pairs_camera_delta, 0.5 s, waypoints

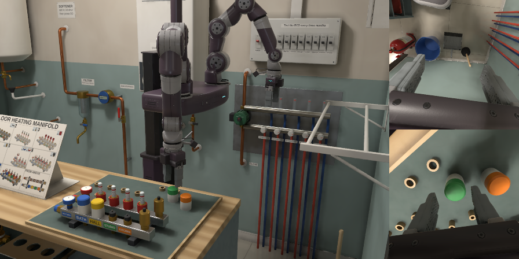R -81 191 1332, -1 96 27, 66 21 -72, 56. L 377 -135 1742, -1 96 28, 50 -24 83, 94. Base. Camera 1505, 0 -96 -28

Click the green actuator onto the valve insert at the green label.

R: position x=+0 y=+5 z=+1 rotation rx=+0.1 ry=+0.0 rz=-0.3 | L: position x=-1 y=+0 z=-1 rotation rx=-0.1 ry=+0.0 rz=+0.0 | base forward=+0 left=+0 turn_left=+0.0
